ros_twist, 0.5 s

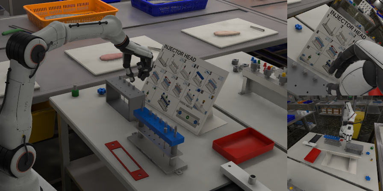R 709 101 1048, 6 -2 -100, 98 -18 6, 24, tips 21 44 177, 34 89 178, 9 89 178, -14 57 94, -30 56 84. Base. Camera -425 -1088 1811, 62 63 -46, 72 -69 4

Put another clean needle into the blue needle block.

twist: {linear: {x: 0.021, y: 0.062, z: -0.039}, angular: {x: 0.00, y: 0.00, z: 0.00}}
gripper: {position: 0.024}
thumb: {thumb_x: 0.000, thumb_y: 0.000, thumb_z: 0.000}
index: {index_x: 0.000, index_y: 0.000, index_z: 0.000}
middle: {middle_x: 0.000, middle_y: 0.000, middle_z: 0.000}
ring: {ring_x: 0.000, ring_y: 0.000, ring_z: 0.000}
little: {little_x: 0.000, little_y: 0.000, little_z: 0.000}
cmd_vel: {linear: {x: 0.000, y: 0.000}, angular: {z: 0.000}}
